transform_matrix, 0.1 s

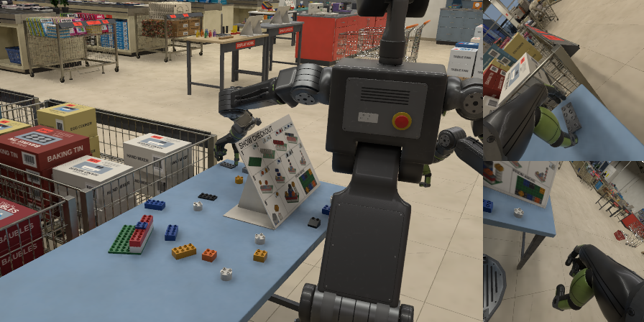R 311 -118 99, 0 0 -100, 71 71 0, 26, tips 16 18 106, 16 76 108, 6 43 74, -10 40 67, -21 39 60. L 465 626 27, 0 0 -100, -35 -94 0, 74, tips 15 -2 124, 24 -91 126, 6 -91 125, -10 -40 66, -21 -39 59. Base. Camera -1347 -55 748, 89 30 -35, 33 -94 2
right matrix: -0.706 0.708 -0.003 0.311 0.708 0.706 0.000 -0.118 0.002 -0.002 -1.000 0.099; gripper: 0.026; thumb: 0.016 0.018 0.106; index: 0.016 0.076 0.108; middle: 0.006 0.043 0.074; ring: -0.010 0.040 0.067; little: -0.021 0.039 0.060
left matrix: 0.937 -0.349 -0.001 0.465 -0.349 -0.937 0.001 0.626 -0.001 -0.001 -1.000 0.027; gripper: 0.074; thumb: 0.015 -0.002 0.124; index: 0.024 -0.091 0.126; middle: 0.006 -0.091 0.125; ring: -0.010 -0.040 0.066; little: -0.021 -0.039 0.059
base: 0.000 0.000 0.000

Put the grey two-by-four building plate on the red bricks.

right matrix: -0.706 0.708 -0.002 0.311 0.708 0.706 0.001 -0.117 0.002 -0.001 -1.000 0.099; gripper: 0.027; thumb: 0.017 0.018 0.106; ring: -0.010 0.040 0.066; little: -0.022 0.039 0.059
left matrix: 0.937 -0.348 0.000 0.464 -0.348 -0.937 0.003 0.626 -0.001 -0.002 -1.000 0.016; middle: 0.006 -0.092 0.125
